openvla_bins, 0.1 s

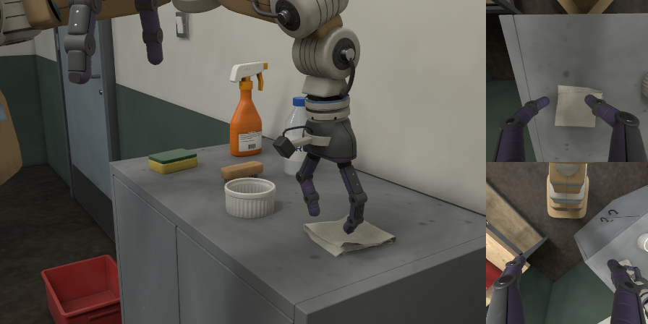R -108 -95 465, 0 96 28, 23 -27 93, 126, tips 0 -74 146, 0 74 147. L 128 77 754, 9 94 34, -55 -24 80, 56, tips 0 36 146, 0 -36 146. Camera 349, 0 -96 -28

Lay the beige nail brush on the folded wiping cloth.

128 128 128 128 128 128 255 128 128 128 128 128 128 127 127 129 128 128 128 113 128 128 128 128 128 128
